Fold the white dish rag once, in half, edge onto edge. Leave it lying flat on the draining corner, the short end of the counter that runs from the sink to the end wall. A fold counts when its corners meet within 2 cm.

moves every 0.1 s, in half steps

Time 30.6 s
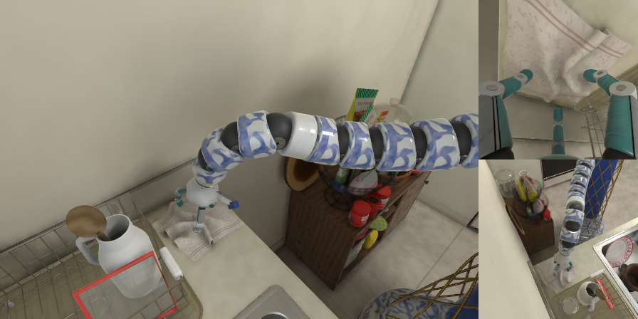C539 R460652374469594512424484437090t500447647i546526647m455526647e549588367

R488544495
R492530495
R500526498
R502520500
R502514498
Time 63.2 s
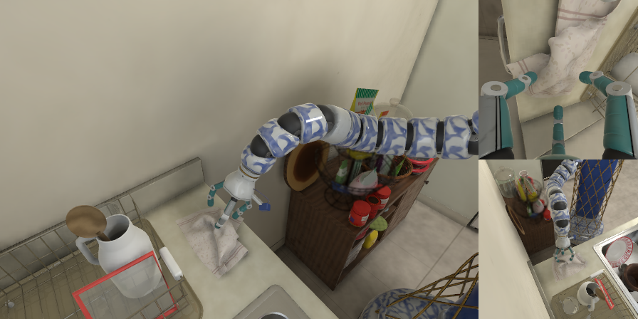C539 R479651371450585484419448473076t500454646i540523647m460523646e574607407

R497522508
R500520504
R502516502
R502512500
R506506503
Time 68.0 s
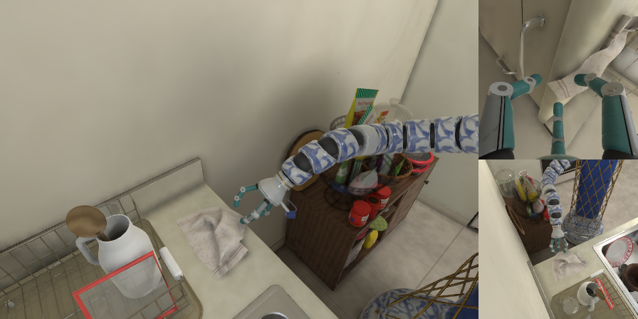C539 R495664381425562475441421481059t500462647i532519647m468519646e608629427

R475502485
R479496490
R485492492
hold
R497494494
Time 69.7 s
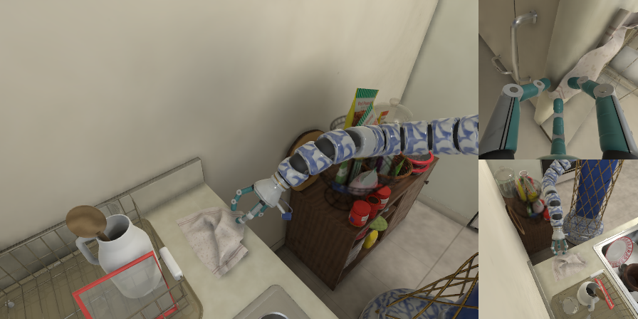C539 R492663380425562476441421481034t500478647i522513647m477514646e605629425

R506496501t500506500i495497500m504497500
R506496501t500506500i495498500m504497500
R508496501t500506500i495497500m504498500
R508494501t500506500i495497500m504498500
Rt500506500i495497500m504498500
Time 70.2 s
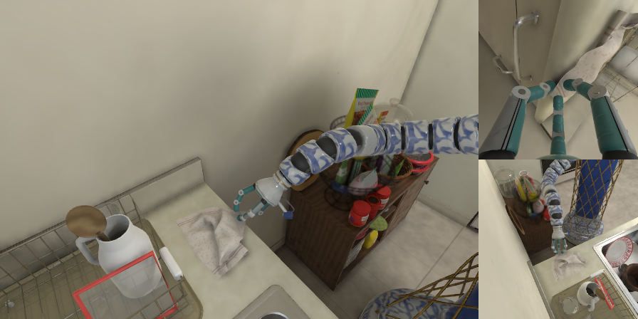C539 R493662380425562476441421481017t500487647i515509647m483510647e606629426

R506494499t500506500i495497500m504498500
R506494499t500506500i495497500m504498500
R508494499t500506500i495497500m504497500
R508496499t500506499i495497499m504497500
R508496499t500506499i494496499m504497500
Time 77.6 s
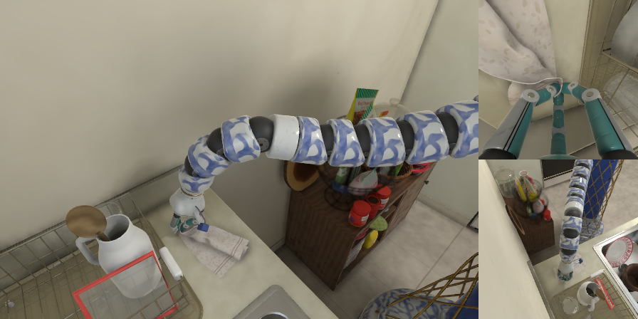C539 R450654364464593499407464497001t500496648i507507647m491506647e542587367

R508474535
R511468545
R517464552
R521466550
R523468551
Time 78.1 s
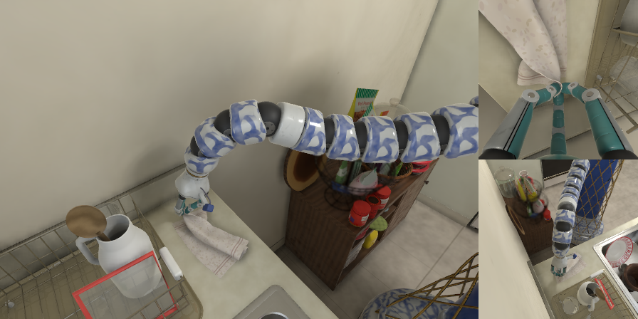C539 R453647375464593499407464496001t500496648i507507647m491506648e544588376

R523466547
R522476541
R517482530
R507494513
R498506498
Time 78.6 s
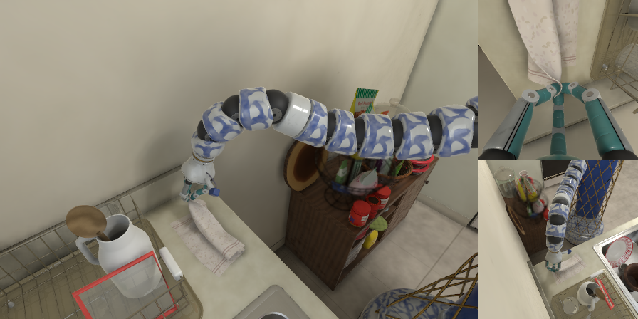C539 R456643382464593499407464497001t500496648i507507647m491506648e547589385

R488520483
R482528476
R481530474500500500500
R484532476
R488532479
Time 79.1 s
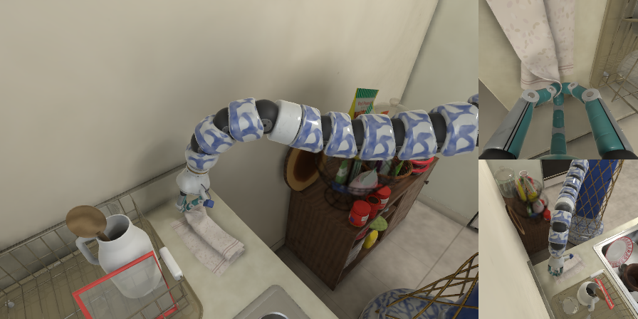C539 R452650378465594498407465497001t500496648i507507647m491506648e544588379

R488528479
R488528481
R492528483
R494522485
R495518489
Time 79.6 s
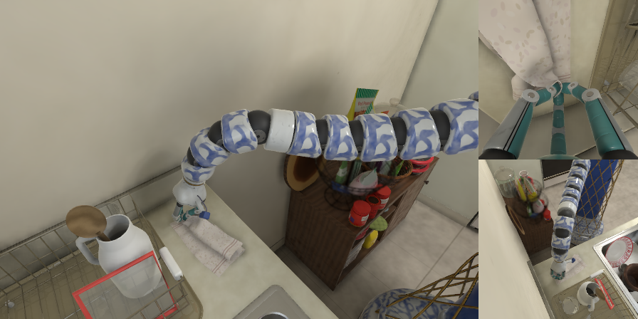C539 R449656374464593498407464497001t500496648i507507647m491506648e541588375

hold
hold
hold
hold
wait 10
R506492503500500502500
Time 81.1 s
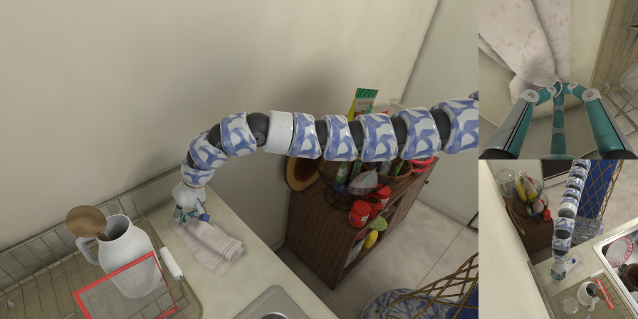C539 R449657374464593498407464497001t500496648i507507647m491506648e541588374

R511482507500500504500e517510512
R520470516499498508500e533518526
R528460525497496510500
R531452531497496514500
R539456534497496514500
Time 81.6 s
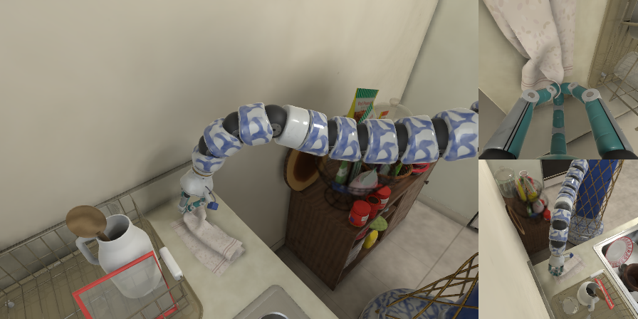C539 R454650379458591497410458496001t500496647i507508647m491506648e549593382

R542460537496494516500
R546466539496492518500
R550474543494492519500
R555490548494492519500
R557502548494492521500
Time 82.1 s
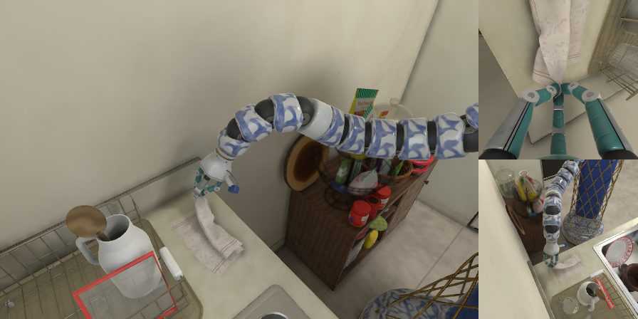C539 R464644388446584492417445492001t500496647i507508647m491506648e563603403

R557516548494492521500
R556524544494492521500
R550532541494494519500
R544540537494494517500
R537544532494494515500
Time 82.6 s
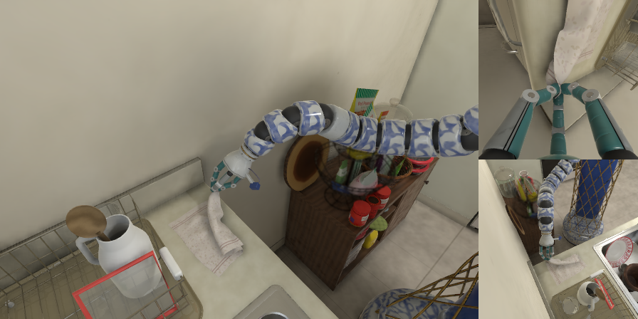C539 R474650397435574487426433491001t500496647i506508647m491506648e581616420

R533546528497494514500
R532544523497496514500e559540534
R526536519497496512500
R521528514
R515518510498498504500
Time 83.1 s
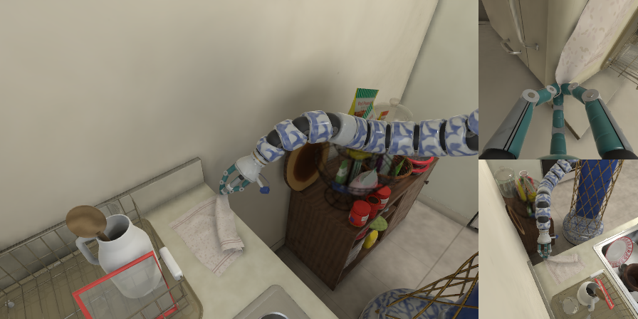C539 R480659402430569483432428490001t500496647i506508647m491505648e593625427

hold
R502500500500500502500
hold
hold
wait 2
R504498498t500529479i469477470m533481470
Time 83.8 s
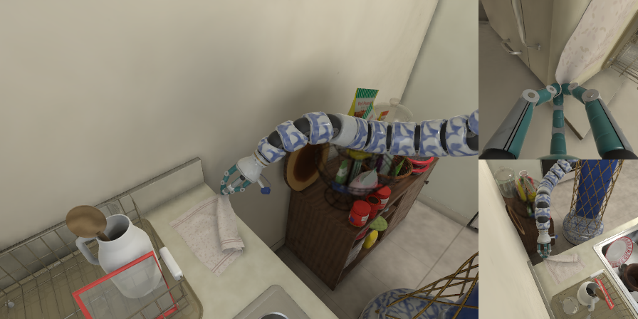C539 R480660402429568483432427490001t500496647i506508647m491505648e594626428

Rt500517487i479483481m523487480
R506498499t500492497i502496495m501499494
Rt500474500i519506499m485509499
R504498500t500475501i522509501m481511501
Rt500480501
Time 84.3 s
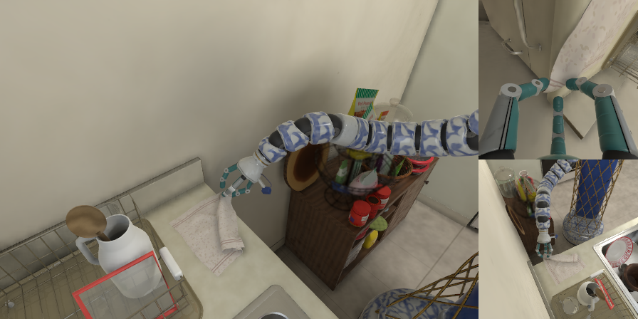C539 R481660403429568483432427490038t500472647i523513646m477513646e595626428

R504498500t500493500i508504501m492504501
R504496500t500499500m498501500
hold
R504496500
hold
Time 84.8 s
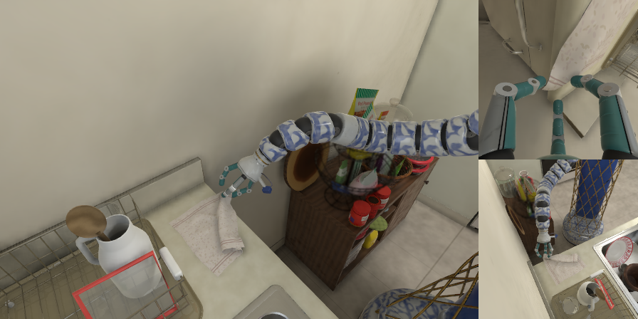C539 R482659403429568483432427490046t500469647i527515646m473515647e595626429

R504498500
R504498500
hold
R504496500
R504496500
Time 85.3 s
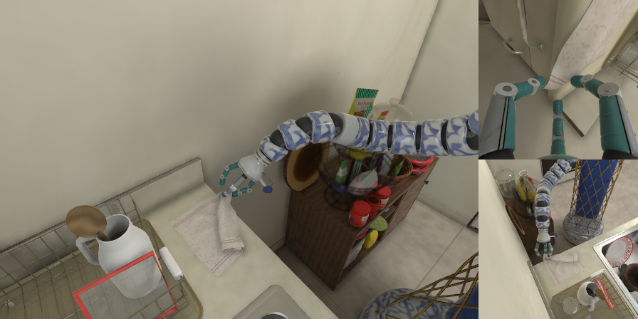C539 R482659404429568483432427490046t500469647i527515646m473515647e596626429

R504498500
R506496501
R508488499502500500500
R510474497504502498500
R513456493509504495500
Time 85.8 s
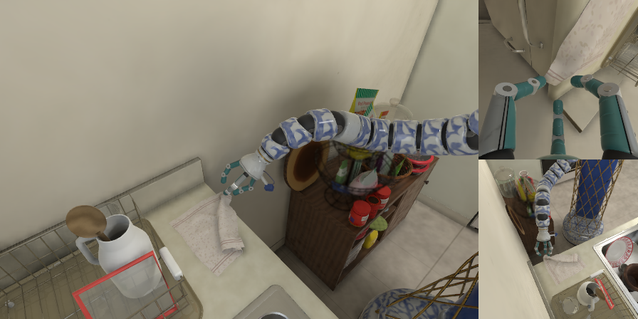C539 R483657404429569484432427490046t500469647i527515646m473515647e597625430

R515442488511504493500
R518442466515506490500
R516450441517506488500
R515464417522510486500
R515472399524510484500
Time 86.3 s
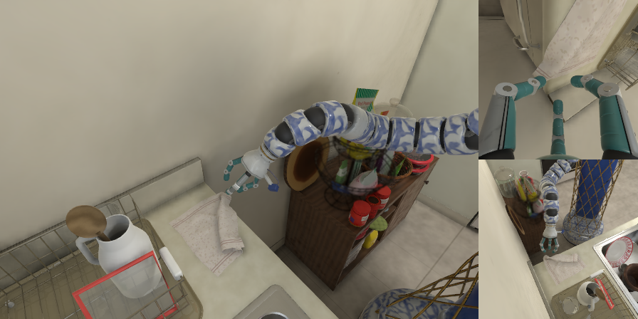C539 R487646394434575497426434485046t500469647i527515646m473515647e591617424

R514476387524510484500e443466393
R514480387524512482500e442462383
R516482387526512483500
R516482389526512483500
R515480393524510484500
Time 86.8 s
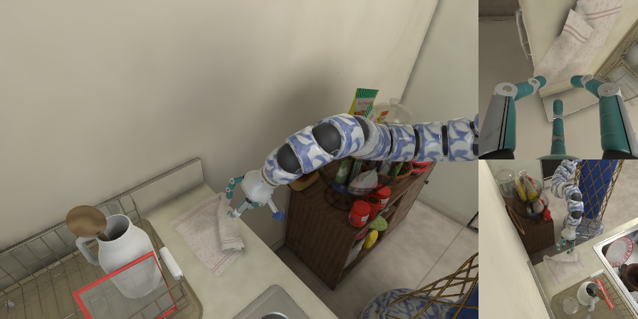C539 R490643371444581516418447480046t500469647i527515646m473515647e580609399

R513480399522510484500i499500500
R513484411520510486500
R512488423517508488500e477470395
R510492447513506491500e489474428
R505492468e494478463
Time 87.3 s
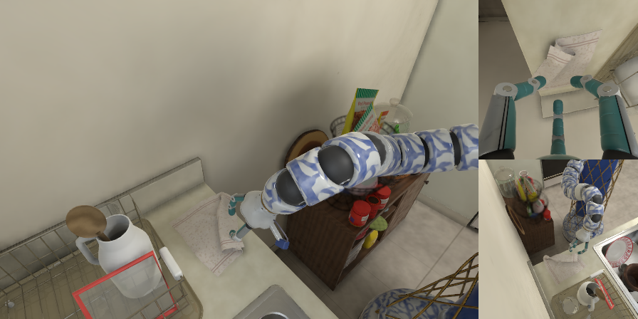C539 R492640355452583529412457479046t500469647i527515646m473515647e574603375

hold
hold
R502500498
hold
R498502500500502500500
R494504503502506496500
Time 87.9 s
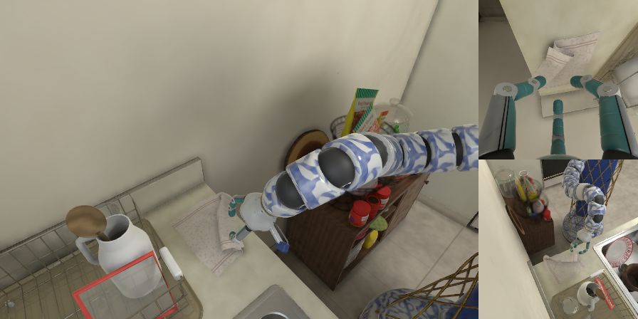C539 R492640354453583530412457480046t500469647i527515646m473515647e574602372

R483510508503512492500
R475518511505520488500e473492435
R468522513505524486500
R468526513508526485500
R471522511508524485500e461480397
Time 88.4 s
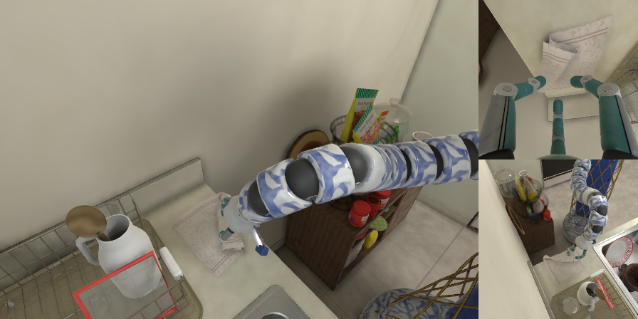C539 R485645358467586539406467493046t500469647i527515646m473515647e568599359

R477522510507522487500e464480406
R481516510505518488500e466474424
R483514508505516490500e467468432
R483514508505516492500e464464438
R483516504505514492500e462458440
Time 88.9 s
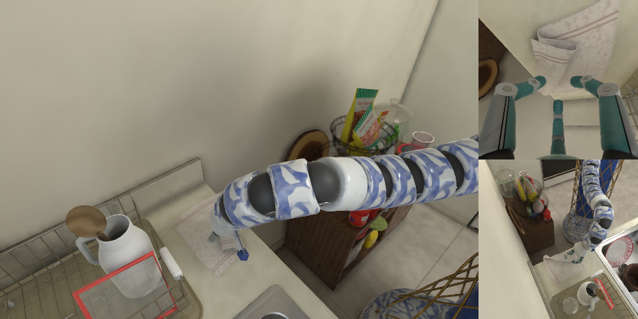C539 R481650361482587546403476506046t500469647i527515646m473515647e560593341

R485520506505514490500e459454451
R481518506503514492500e451450465
R483518506503512494500
R490522503502506496500e464460480
R496524500e479478488
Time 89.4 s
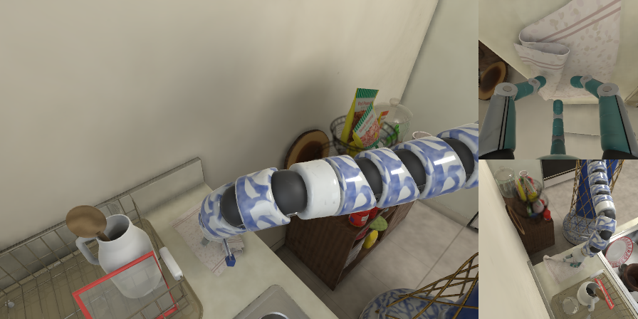C539 R478655362490586550403481513046t500469647i527515646m473515647e550583333

R502524500e488492495
R500520498e492502499
R500514498
hold
hold
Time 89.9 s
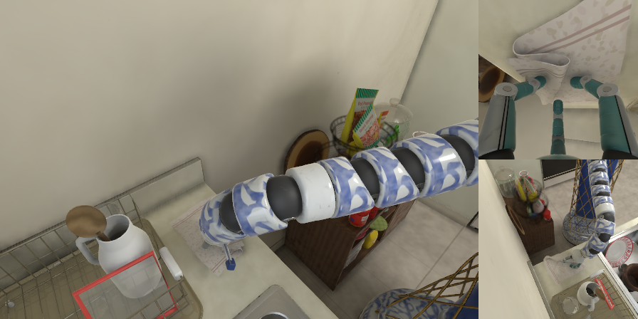C539 R477659362490586550403481513045t500469647i525516646m473515647e549582332

Ri502500501
hold
hold
Ri503500501
Rt500493500i510504501m494504500
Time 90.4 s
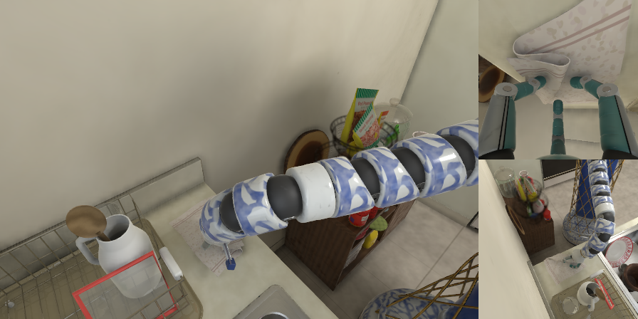C539 R477659362490586550403481513045t500469647i525516646m473515647e549582333

Rt500481500i523511500m484510500
R504500500t500471500i537519498m475515500
R504502500500498502500t500460498i549526494m469518500
R504504500t500465499i555528490m473515500
R504508500500496502500t500481500i552524486m480511499
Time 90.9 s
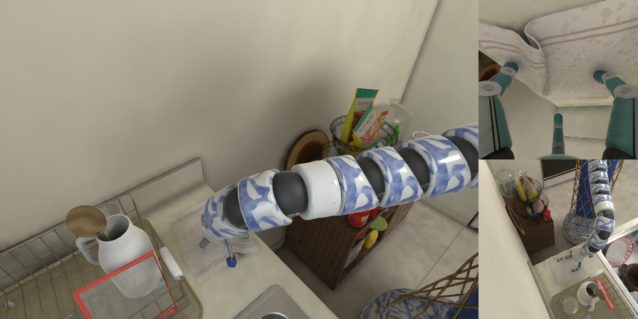C539 R477657362487587548403478513139t500420646i562547646m435537648e551583333

Ri544514483
R506514503502496498500t500499500i524501487
R506512505i507494498
R506510505t500499499i498491505
R505508507504498504500i491488510
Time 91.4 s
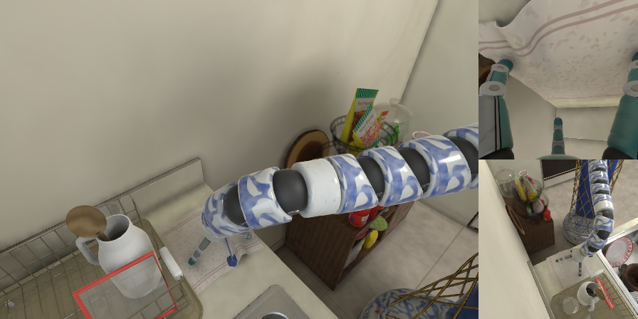C539 R477657362487587547403480512142t500417646i595554630m428541647e551583334

R507508507504496504500t500501500i486486513
Ri482484515
Ri480484514
R507510507506498501500t500502501i479484513
R507510509506498501500t500503501i479484511
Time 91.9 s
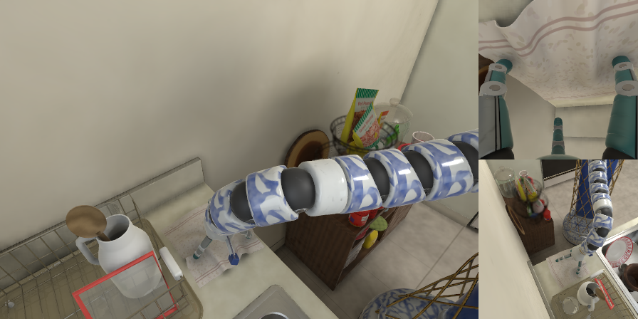C539 R478656362484587546403477510142t500416646i579545643m428541647e554585335

Ri481485509
R507510509506498499500i483485507
R507510511506498499500t500503502i485485506
Rt500503502i486486506
hold
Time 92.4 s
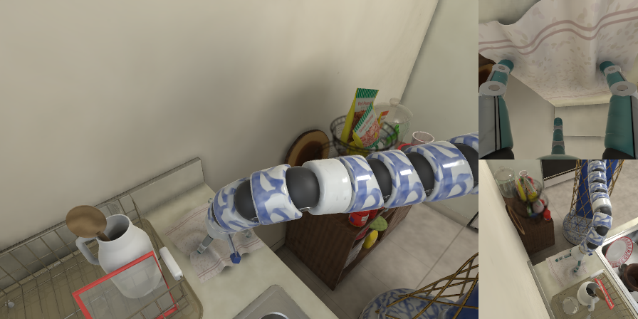C539 R478656363482587545403476509142t500418647i567539648m428541647e556586336

R505510509506498499500t500503501i492489504
Ri493489503
R507510509i495490503
R507510509504500498500i496491502
R507508509i497492502
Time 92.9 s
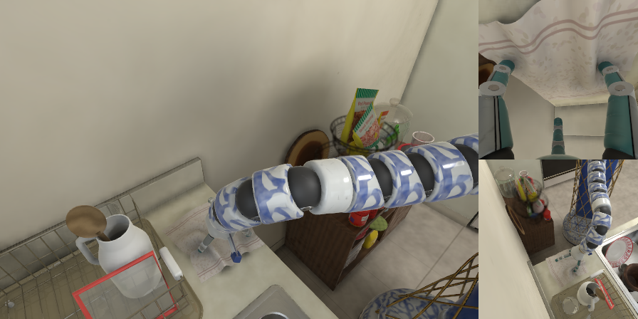C539 R478656363482587545403475508142t500419647i566538649m428541647e557587337

Ri498492502
R505508509506498501500i499493501
R505506507i500493501
R505506507t500501501i500494501
R505506507504498498500i500495500
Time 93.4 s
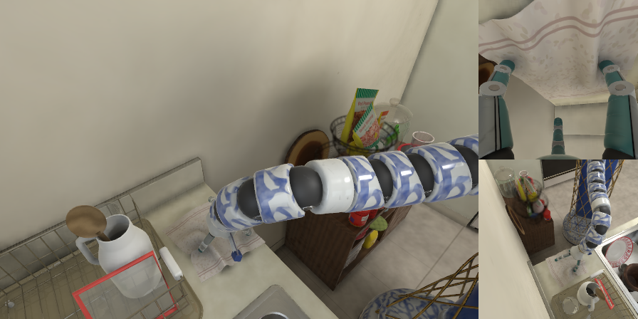C539 R478656364481587546404475508142t500419647i568538648m428541647e558587337

R505506507t500501500i501495500
R505504507t500500499i501496500
hold
R506502505t500499500i500496501
Ri500496501
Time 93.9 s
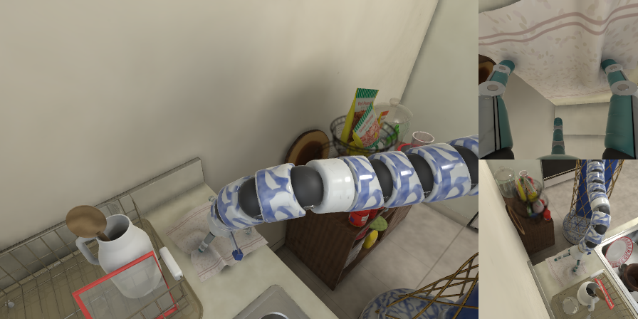C539 R479656365481587546403475507142t500419647i571539647m428541647e558588338

R506502503t500499500i500496501
Ri499497501
R504502502
hold
R504498502
R504488500i498497501
R504476500
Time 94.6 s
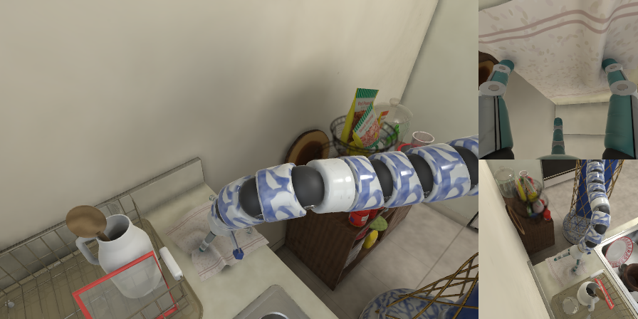C539 R479655365481587546403475507142t500418647i571538647m428541647e558588338

R502466498i499501500
R502464500i501503499
R502474498i501503499
hold
hold
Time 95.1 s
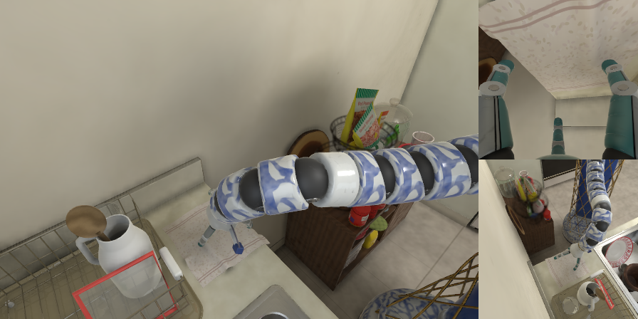C539 R479650365481586547403475507142t500418647i571540647m428541647e559586338

hold
R506498501498498502500t500507500i494497500m507496500
R512496499497496506500t500512500i489494500m511494500
R520494500495494510500t500511500i490495500e537514528
R526494499495494512500t500509499i491495499m509495499e548516537
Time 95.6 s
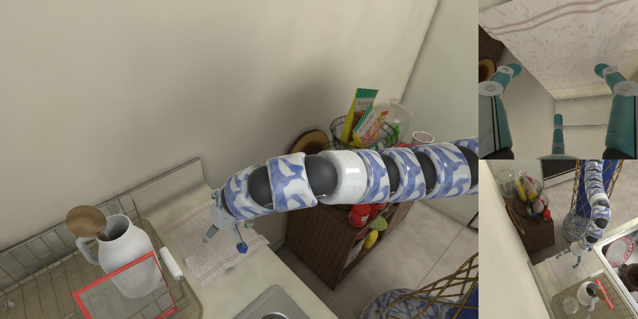C539 R481649365477587544404472505123t500430647i560534647m439535647e562588341

R522490500493494511500t500506500i491495500m509495500e543512549
R514484499493496511500t500505500i490494500m510494500e528518563
R514486497495496510500t500505500i490494500m510494500e518526576
R517494496495494508500t500507500i490494500m510494500e512528580
R519498496495494508500t500508500i490494500m510494500e510524575
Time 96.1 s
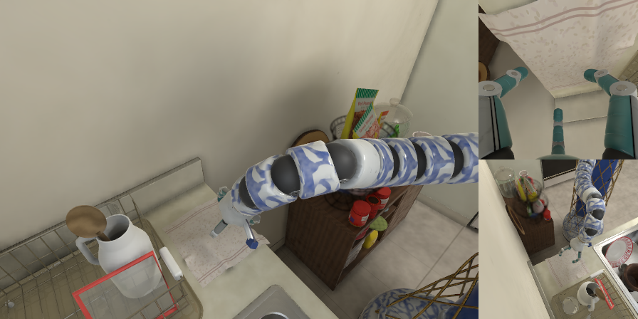C539 R484647365469586539406465502093t500441647i545526647m455526647e569592356

R520500498495496506500t500508500i490494500m510494500e513520570
R522496498493494509500t500508500i490494500m510494500e512516574
R526494497493494511500t500509500i496498500m504498500e515518584
R530492499491492513500t500509500i496498500m505498500
R536492498488490515500t500512500m503498500
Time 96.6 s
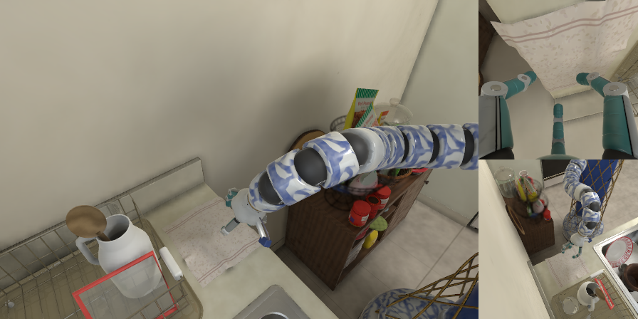C539 R489646364459585534410457499068t500454647i535520647m465520647e572596373

R539488496486490519500t500503500i494497499m506497499
R543490496486488519500t500511498i482490495m518490495
R543494496486488519500t500505499i495497499m505497499
R541498496486488519500t500502500i505503501m495502501e543546573
R538506498486488519500e544562561
